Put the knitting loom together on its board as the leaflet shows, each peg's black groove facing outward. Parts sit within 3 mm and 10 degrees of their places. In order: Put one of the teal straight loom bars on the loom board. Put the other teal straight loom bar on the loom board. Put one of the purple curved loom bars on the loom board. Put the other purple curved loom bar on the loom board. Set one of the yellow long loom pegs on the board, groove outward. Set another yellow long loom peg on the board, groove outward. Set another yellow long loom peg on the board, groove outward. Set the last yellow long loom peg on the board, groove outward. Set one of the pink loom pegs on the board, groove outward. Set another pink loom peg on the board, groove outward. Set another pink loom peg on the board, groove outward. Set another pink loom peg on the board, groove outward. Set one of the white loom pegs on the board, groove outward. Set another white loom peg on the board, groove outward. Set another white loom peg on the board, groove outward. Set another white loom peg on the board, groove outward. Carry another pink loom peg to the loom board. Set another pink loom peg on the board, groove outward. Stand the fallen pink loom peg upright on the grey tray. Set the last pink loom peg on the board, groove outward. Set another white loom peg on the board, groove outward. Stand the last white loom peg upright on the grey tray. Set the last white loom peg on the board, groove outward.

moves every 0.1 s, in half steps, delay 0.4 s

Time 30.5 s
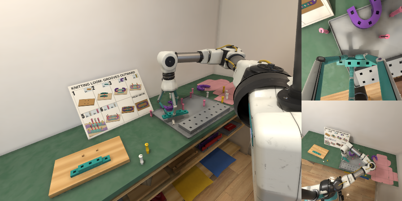C526 R509604410500600500597500475031t500479698i518509698m479512699e591539439

R363494424500494503500i492501498e349484470
R362494426500494503500i492501498e358486462
R363492424500492503500e359486451
R363492424500492503500
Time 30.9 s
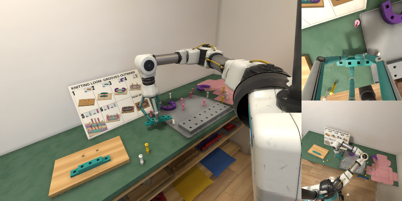C526 R484604398501600500598499479029t500480698i517507698m480512699e561536439

R363494424501492502500
R362494426501492502500
R363494424501494502500
R364494426500494503500
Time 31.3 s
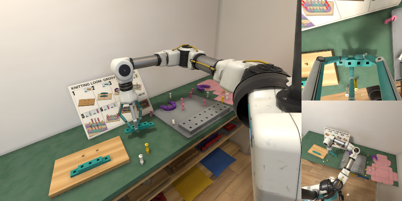C526 R460603385501600500599499483029t500480698i517508698m479512699e535533431

R364494426500494503500
R368498430500492503500
R379504434t500504499i492502498m512491496
R412518451501496504500
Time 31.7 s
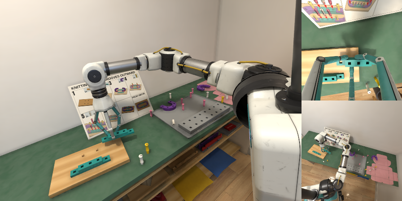C526 R436602373502600500599498487029t500480698i517508698m479512699e512533416

R449530470t500505499i494498498m513493496
R480528488
R493514498501498502500
R500502500501498502500
